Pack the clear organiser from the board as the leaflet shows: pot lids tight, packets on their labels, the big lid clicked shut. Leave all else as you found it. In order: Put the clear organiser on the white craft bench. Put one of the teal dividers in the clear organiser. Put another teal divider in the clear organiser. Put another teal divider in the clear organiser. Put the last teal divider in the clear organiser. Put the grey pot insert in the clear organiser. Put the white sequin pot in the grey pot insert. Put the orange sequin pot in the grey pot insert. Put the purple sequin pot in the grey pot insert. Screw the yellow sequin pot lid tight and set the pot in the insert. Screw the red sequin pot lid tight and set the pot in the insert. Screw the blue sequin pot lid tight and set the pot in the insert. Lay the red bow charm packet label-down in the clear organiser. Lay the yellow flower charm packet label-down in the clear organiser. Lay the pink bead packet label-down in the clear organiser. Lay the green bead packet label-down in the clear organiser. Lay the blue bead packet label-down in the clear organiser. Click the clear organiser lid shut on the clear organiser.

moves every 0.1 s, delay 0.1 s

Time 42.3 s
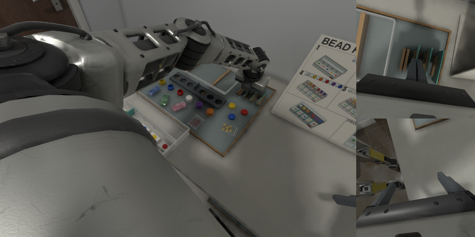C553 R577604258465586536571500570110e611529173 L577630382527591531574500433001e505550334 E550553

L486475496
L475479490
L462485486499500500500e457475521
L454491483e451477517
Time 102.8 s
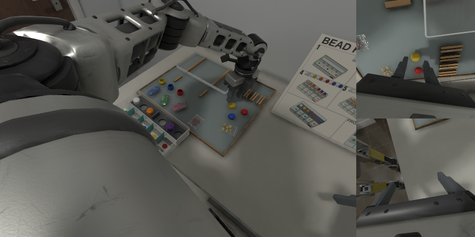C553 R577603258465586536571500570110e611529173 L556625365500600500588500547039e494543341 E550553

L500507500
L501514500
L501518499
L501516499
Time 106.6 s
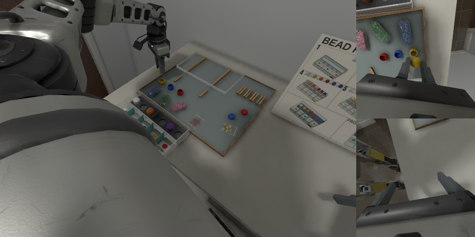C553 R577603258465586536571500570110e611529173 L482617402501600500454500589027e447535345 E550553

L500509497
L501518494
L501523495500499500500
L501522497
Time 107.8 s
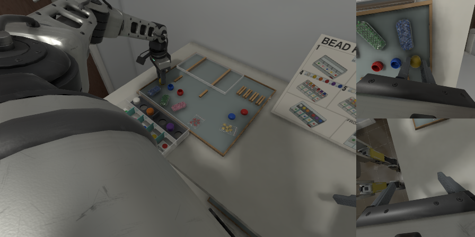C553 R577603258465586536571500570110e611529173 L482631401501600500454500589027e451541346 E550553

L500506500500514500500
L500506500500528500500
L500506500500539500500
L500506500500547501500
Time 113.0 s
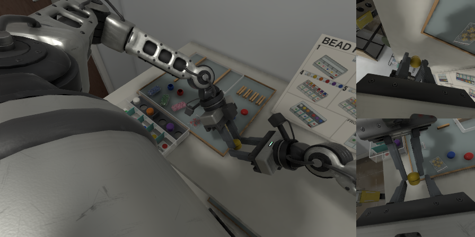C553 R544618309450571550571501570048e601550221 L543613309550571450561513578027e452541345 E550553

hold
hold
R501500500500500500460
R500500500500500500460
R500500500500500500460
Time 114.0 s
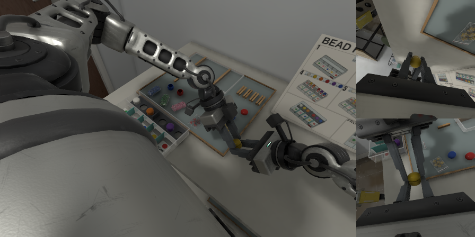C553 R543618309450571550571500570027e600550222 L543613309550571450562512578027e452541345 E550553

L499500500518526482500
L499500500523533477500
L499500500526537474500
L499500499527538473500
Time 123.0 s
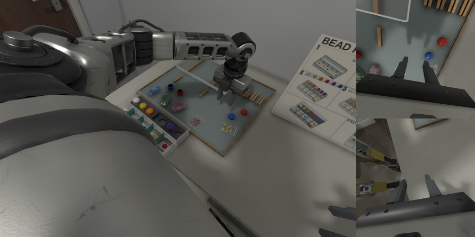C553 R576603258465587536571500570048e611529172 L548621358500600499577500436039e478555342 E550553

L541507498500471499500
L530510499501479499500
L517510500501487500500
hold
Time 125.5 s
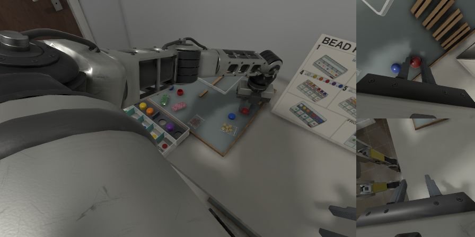C553 R576603258465587536571500570048e611529172 L567632356500600500598500478027e502560331 E550553

L491469504500493500500
L479472509499485500500
L466478513499477500500
L458485517499472500500
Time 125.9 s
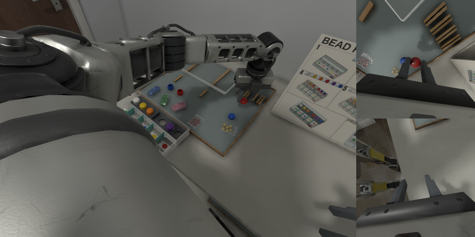C553 R576603258465586536571500570048e610529172 L561619359500600500600500495027e494556337 E550553

L454491519499469500500
L453495520499467500500
L452498520499467500500
L452498520499467500500
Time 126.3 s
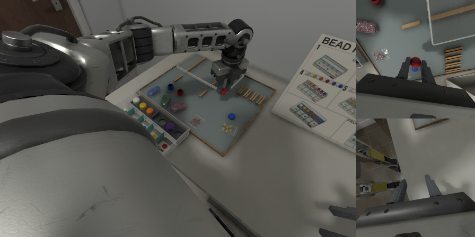C553 R576603258465586536571500570048e611529172 L541616368501600500591499541027e475554343 E550553

L452499520500466501500
L453500520500466501500
L454500519499468500500
L455501519499469500500
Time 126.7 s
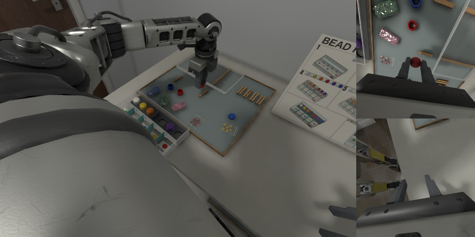C553 R576603258465587536571500570048e611529172 L520615376500600500560500580027e458552344 E550553

L459502518500471500500
L468505514500477501500
L478507509500485500500
L489505505500492500500
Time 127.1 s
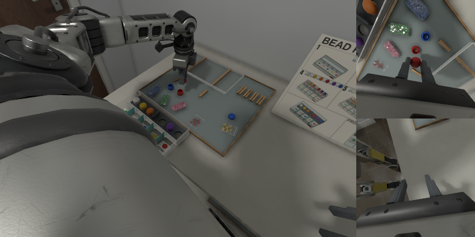C553 R577603258465587536571500570048e611529172 L505617383500600500525500597027e447549342 E550553

L496502502
L500500500
hold
L500501500
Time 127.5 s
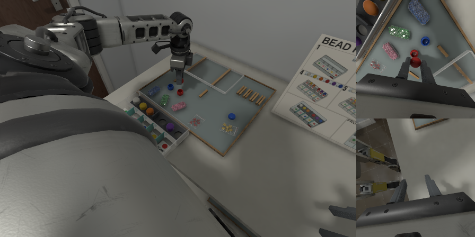C553 R576603258465587536571500570048e611529172 L503618384500600500521500598027e446549342 E550553

L500509498
L501518497
L501523497
L500522498
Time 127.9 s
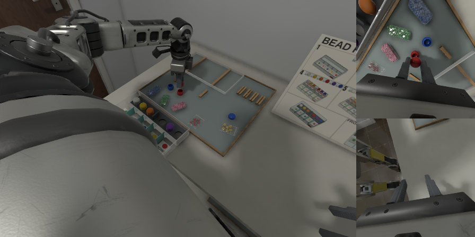C553 R576603258465587536571500570048e611529172 L503623383500600500521500598027e446550342 E550553

L500517499
L500513500
L500509500
L500507500
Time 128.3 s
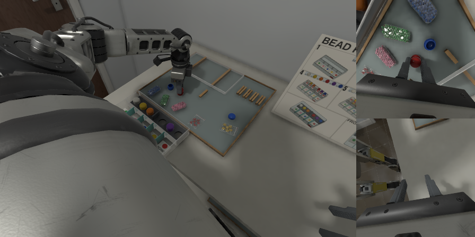C553 R576603258465587536571500570048e611529172 L503630383500600500521500598027e448553341 E550553

L500506500
L500506500
hold
L500506500
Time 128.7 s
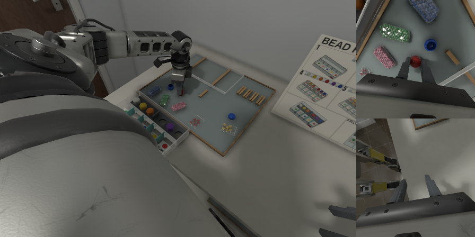C553 R577603258465586536571500570048e611529173 L503631383500600500521500598027e449554341 E550553

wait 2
L500506500500514500500
L500506500500529500500
L500506500500539500500
L500506500500546500500
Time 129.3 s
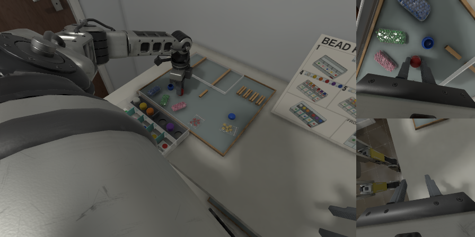C553 R577603258465586536571500570048e611529173 L503631383500600500534500594027e449554341 E550553

L499506499500550500500
L499506499500550500500
L499506499500550500500
L499506499500550501500
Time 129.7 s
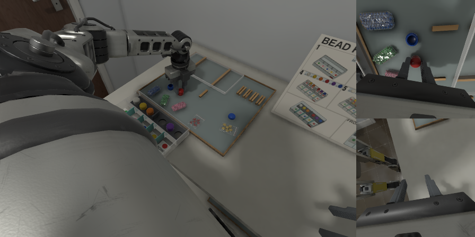C553 R576603258465587536571500570048e611529173 L503631384501600500590499544027e449554342 E550553

L499506499500550501500
L499506499500551501500
L498506499500551500500
L498506499500550500500
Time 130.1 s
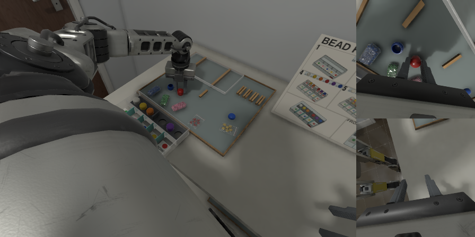C553 R576603258465586536571500570048e611529173 L503631384500600500596500472027e449553342 E550553

L498506499500550501500
L498506499501550501500
L498506499500550501500
L498506500500549501500
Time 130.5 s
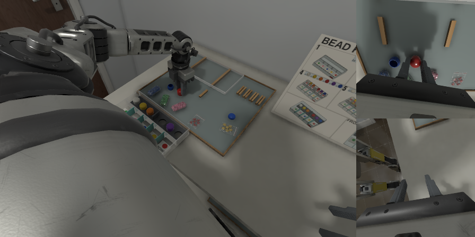C553 R576603258465586536571500570048e611529173 L504631383501600500560500420027e449553342 E550553

L498506500500544501500
L498506500500535500500
L497506500500520500500
hold
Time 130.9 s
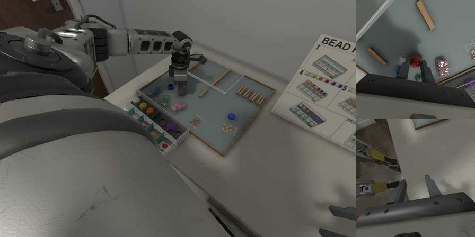C553 R576603258465586536571500570048e611529173 L504631383501600500492500400027e449552342 E550553

L498506500500502501500
hold
hold
L498497500
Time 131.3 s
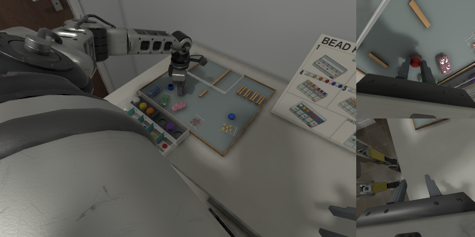C553 R576603258465586536571500570048e611529173 L504631383501600500486500401027e449552342 E550553

L498488500
L500478500
L501473497500497500500
L506473488497488498500
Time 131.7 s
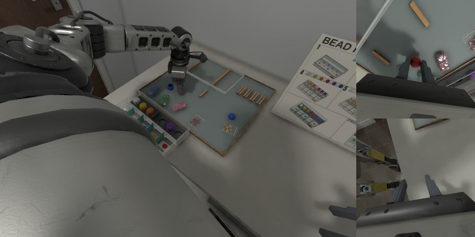C553 R576603258465587536571500570048e611529172 L503626383500600500486500401027e447550342 E550553

L512474478494478496500
L517481470491470495500
L519489465490466495500
L520496463488464496500e495497499
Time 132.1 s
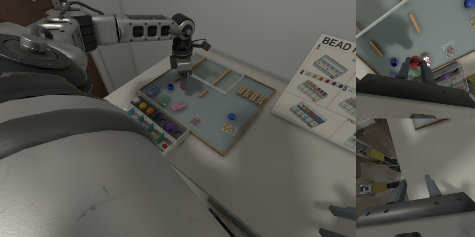C553 R577603258465587536571500570048e611529172 L508616375506600494515493401027e443547342 E550553

L520499463486464496500
L520500463485464497500
L520500462485464499500
L521499462484464500500
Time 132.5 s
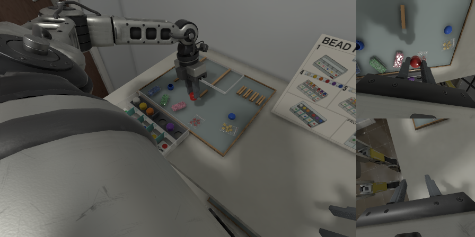C553 R576603258465587536571500570048e611529172 L516615358518597481562474426027e441546341 E550553

R499500502 L521499463482464501500
R493501511501500501500e503500512 L520500463481465502500
R487502523503500503500e504501523 L520500463480466503500
R480502535505500505500 L520499463479467504500
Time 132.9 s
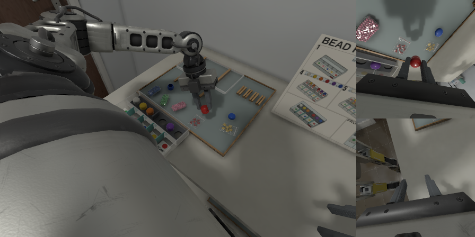C553 R575603260464586536572500570048e611529175 L525614342530591470590463476027e441548341 E550553

R474503544506500506500 L520499463478468506500
R471503548506500506500 L520499463477469507500
R471503548506500506500 L520499463477470507500
R472503548506500506500e493515544 L520499464476471508500
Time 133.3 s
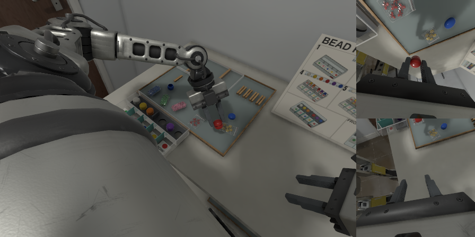C553 R565604277458580543571500570048e612533191 L534614326540582459591472531027e442551340 E550553

R472504547506500505500e490515543 L519498466476473508500
R473510543506500504500e488517538 L515499473481479507500
R474516537504500503500 L510499481486485505500
R478520528502500502500 L505499490492492503500
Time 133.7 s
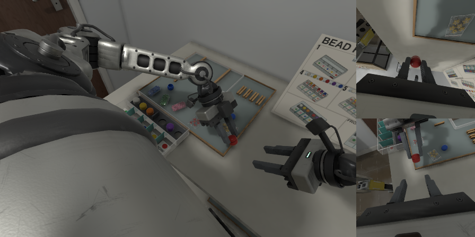C553 R553607297452573549571500570048e608540209 L542613312548573451573498569027e445556339 E550553

R483521521
R487519515
R489516511
R494509506
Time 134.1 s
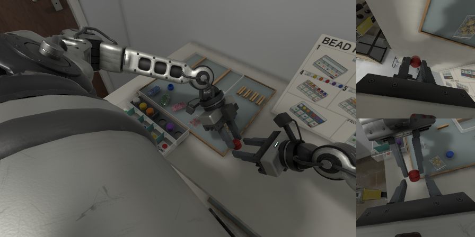C553 R545615307450571550571501571048e602548220 L543613309550570449567505574027e446557339 E550553

hold
R501500500
hold
R500500500501500500460
R500500500501500500460
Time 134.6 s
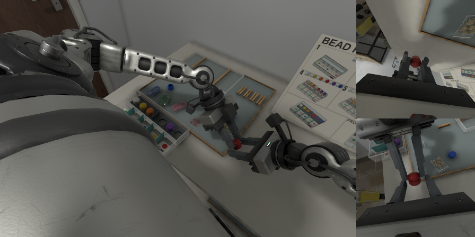C553 R543618309450571550571500570048e600550222 L543613309550571449568505574027e446557339 E550553

R500500500500500500460
R500500500500500500490
R500500500500500500490
R500500500500500500490
L500500500501502499500
